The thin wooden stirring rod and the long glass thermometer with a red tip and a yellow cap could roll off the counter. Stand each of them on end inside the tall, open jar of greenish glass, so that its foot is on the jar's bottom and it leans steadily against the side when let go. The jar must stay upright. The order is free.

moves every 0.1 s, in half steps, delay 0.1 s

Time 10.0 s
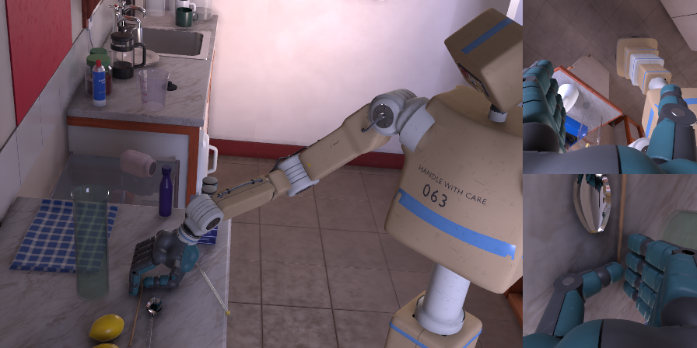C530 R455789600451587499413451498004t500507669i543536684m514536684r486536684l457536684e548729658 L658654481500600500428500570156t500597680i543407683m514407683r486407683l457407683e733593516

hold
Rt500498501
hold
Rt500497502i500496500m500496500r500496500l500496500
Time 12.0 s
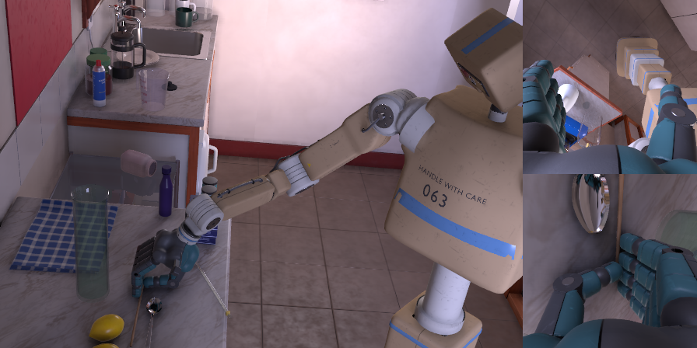C530 R455788600451587499413451498000t500505670i543525685m514525685r486525685l457525685e548729658 L658654481500600500428500570156t500597680i543407683m514407683r486407683l457407683e733593516

hold
Rl500498500
hold
R504500501
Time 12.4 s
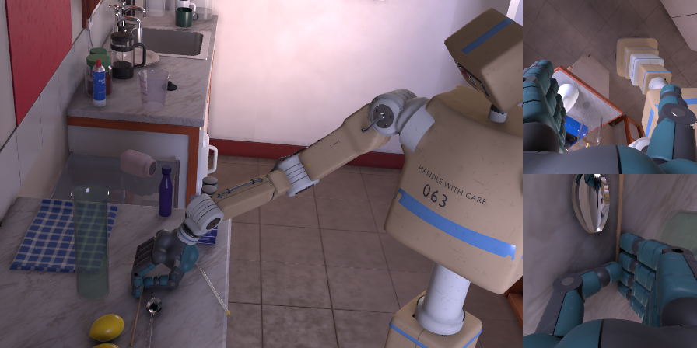C530 R455788600451587499413451498000t500505670i543525685m514525685r486525685l457525685e548729658 L658654481500600500428500569156t500597680i543407683m514407683r486407683l457407683e733593516

hold
R502498500
hold
R504496501
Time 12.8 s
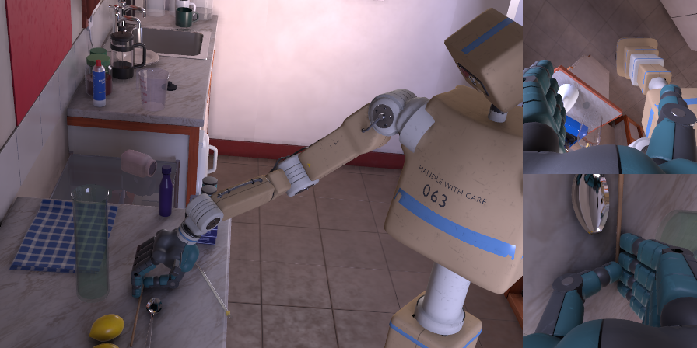C530 R455788600451587499413451498000t500505670i543525685m514525685r486525685l457525685e548729658 L658654481500600500428500570156t500597680i543407683m514407683r486407683l457407683e733593516

hold
R502494500
R502492500
R502490500
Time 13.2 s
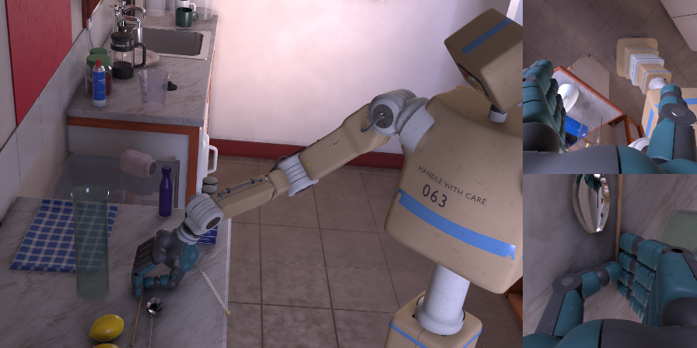C530 R455788600451587499413451498000t500505670i543525685m514525685r486525685l457525685e548729658 L658654481500600500428500569156t500597680i543407683m514407683r486407683l457407683e733593516

R502488500
R502484500
R502482498
R502478498
